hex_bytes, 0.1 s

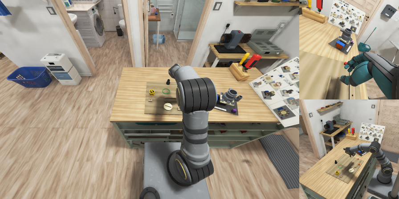R 258 536 484, 9 95 31, 91 5 -42, 20, tips 13 23 104, 20 55 105, 5 56 105. Base. Head 0 53. Camera 675, 0 80 60, 100 0 0

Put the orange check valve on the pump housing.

7708618267D774384EBC5800800800800800800800800800800800800800800
